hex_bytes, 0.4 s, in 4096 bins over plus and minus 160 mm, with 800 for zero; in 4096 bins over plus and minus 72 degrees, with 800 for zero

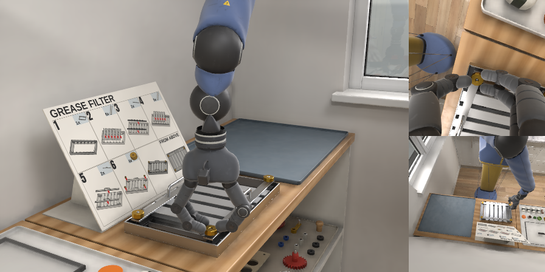R 9 439 842, 0 100 0, -97 0 25, 16, tips 0 -21 159, 15 17 161, -15 17 161. Base. Camera 488, 0 28 96, 100 1 0

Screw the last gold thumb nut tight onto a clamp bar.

8058007FE8017FE9C7FF280083A7E48007C67F18007CC7E7800800800
